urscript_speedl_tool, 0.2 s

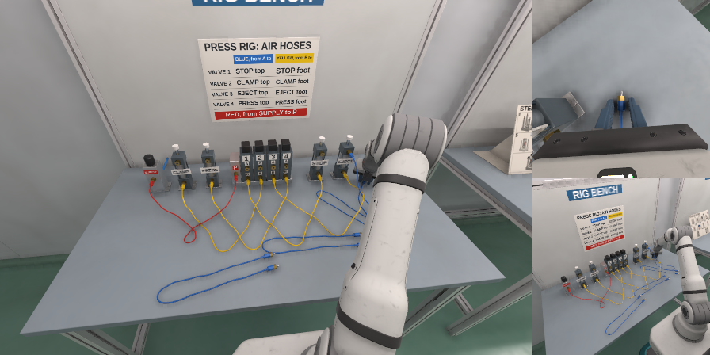R 422 616 718, 19 91 38, 89 0 -46, 26. Base. Head -6 40. Camera 1431, 0 64 77, 100 0 0

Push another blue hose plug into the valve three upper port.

speedl(in_tool([0.000, 0.000, 0.000, 0.00, 0.00, 0.00]), a=5)
rq_move(255)
set_base([0.000, 0.000, 0.00])
set_head([0.00, 0.00])
